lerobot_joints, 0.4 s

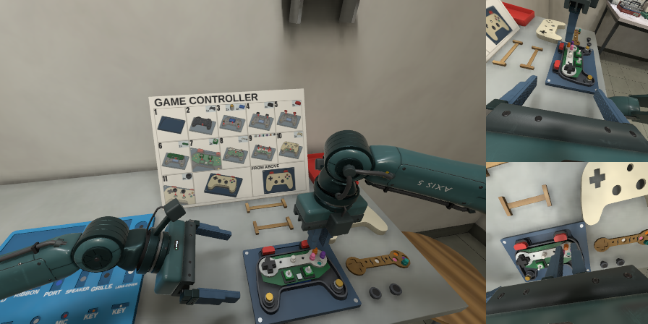R joints 79 45 -79 120 -95 96 -117, 382 -154 64, 0 0 -100, 18 -98 0, 15. L joints 44 57 -65 132 80 -36 -20, 337 29 63, 14 -85 -50, -99 -16 0, 110. Torso joints 256. Base. Head 0 36. Camera 117 0 450, 81 0 -58, 0 -100 0
{"right_j1.pos": 79.0, "right_j2.pos": 45.0, "right_j3.pos": -79.2, "right_j4.pos": 119.7, "right_j5.pos": -95.2, "right_j6.pos": 96.3, "right_j7.pos": -116.9, "right_grip.pos": 14, "left_j1.pos": 43.7, "left_j2.pos": 57.1, "left_j3.pos": -65.1, "left_j4.pos": 132.4, "left_j5.pos": 79.7, "left_j6.pos": -36.1, "left_j7.pos": -20.3, "left_grip.pos": 100, "t1.pos": 255.9, "forward.pos": 0.0, "left.pos": 0.0, "turn_left.pos": 0.0, "pan.pos": 0.0, "tilt.pos": 35.5}

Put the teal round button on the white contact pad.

{"right_j1.pos": 78.4, "right_j2.pos": 58.6, "right_j3.pos": -76.8, "right_j4.pos": 123.3, "right_j5.pos": -93.2, "right_j6.pos": 96.0, "right_j7.pos": -126.2, "right_grip.pos": 17, "left_j1.pos": 43.7, "left_j2.pos": 57.1, "left_j3.pos": -65.1, "left_j4.pos": 132.5, "left_j5.pos": 79.7, "left_j6.pos": -36.0, "left_j7.pos": -20.3, "left_grip.pos": 100, "t1.pos": 255.9, "forward.pos": 0.1, "left.pos": 0.1, "turn_left.pos": 0.0, "pan.pos": 0.0, "tilt.pos": 35.5}
